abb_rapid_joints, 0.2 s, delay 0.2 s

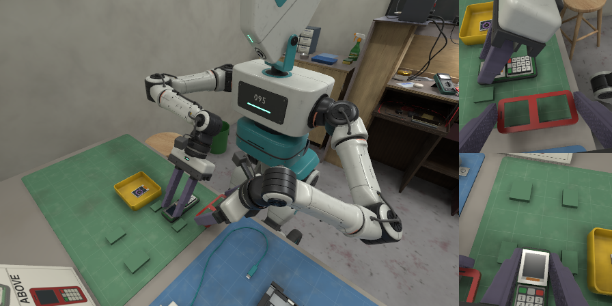R joints 93 12 -90 100 57 -86 -96, 540 24 32, 59 5 -81, 8 -100 0, 40. L joints 52 44 -36 107 -85 88 -35, 455 112 41, 5 -64 -77, -100 -7 0, 113. Torso joints 203. Base. Camera 726 409 538, -58 -54 -61, -70 71 4
T_ROB_R: MoveAbsJ [93.2,12.3,-90.3,100.0,57.3,-85.8,-95.5], vmax, fine, tool0;
T_ROB_R: g_MoveTo 40.0;
T_ROB_L: MoveAbsJ [52.3,44.4,-36.3,107.2,-85.4,87.7,-34.7], vmax, fine, tool0;
T_ROB_L: g_MoveTo 112.6;
Set_torso [202.5];
Set_base [0.0,0.0,0.0];

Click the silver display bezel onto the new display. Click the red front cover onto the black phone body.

T_ROB_R: MoveAbsJ [92.7,12.3,-90.7,100.0,56.8,-85.5,-95.3], vmax, fine, tool0;
T_ROB_R: g_MoveTo 0.7;
T_ROB_L: g_MoveTo 102.6;
Set_base [-0.1,0.0,0.0];
